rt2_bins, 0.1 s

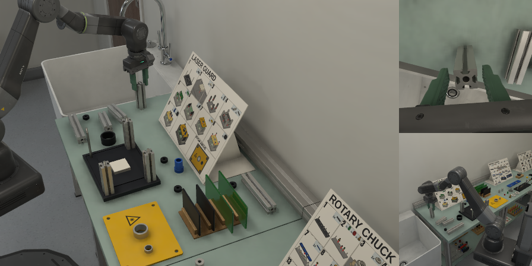R 667 -60 986, 0 0 -100, -100 1 0, 46. Base. Camera -377 -1413 1923, 59 58 -57, 70 -72 -1

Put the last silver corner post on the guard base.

0 128 128 124 128 128 128 149 128 128 128
